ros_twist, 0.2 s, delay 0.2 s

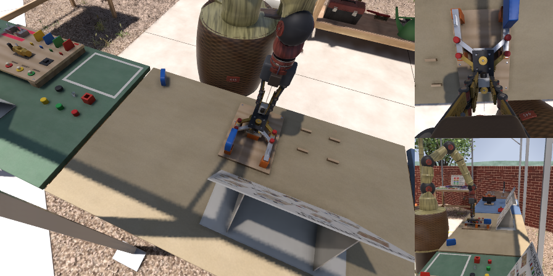R 437 100 963, 0 0 -100, -32 -95 0, 25. Base. Camera 950 -89 1501, -55 -1 -83, -7 100 4

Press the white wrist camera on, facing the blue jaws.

twist: {linear: {x: -0.002, y: -0.002, z: -0.023}, angular: {x: 0.00, y: 0.00, z: 0.00}}
gripper: {position: 0.014}
cmd_vel: {linear: {x: 0.000, y: 0.000}, angular: {z: 0.00}}
